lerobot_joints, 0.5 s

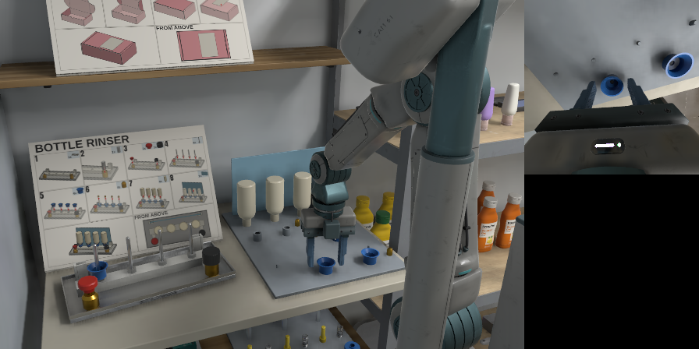R joints -11 1 -6 133 0 46 20, 382 29 37, 0 0 -100, -26 -97 0, 58. Torso joints 329. Base. Camera -456 497 633, 87 -33 -38, -35 -94 0
{"j1.pos": -10.6, "j2.pos": 1.5, "j3.pos": -5.5, "j4.pos": 132.9, "j5.pos": 0.3, "j6.pos": 45.8, "j7.pos": 19.8, "grip.pos": 53, "t1.pos": 328.8, "forward.pos": 0.0, "left.pos": 0.0, "turn_left.pos": 0.0}

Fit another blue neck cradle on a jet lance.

{"j1.pos": -10.5, "j2.pos": 2.0, "j3.pos": -5.6, "j4.pos": 133.5, "j5.pos": 0.4, "j6.pos": 44.6, "j7.pos": 19.7, "grip.pos": 36, "t1.pos": 328.8, "forward.pos": -0.1, "left.pos": 0.0, "turn_left.pos": 0.0}
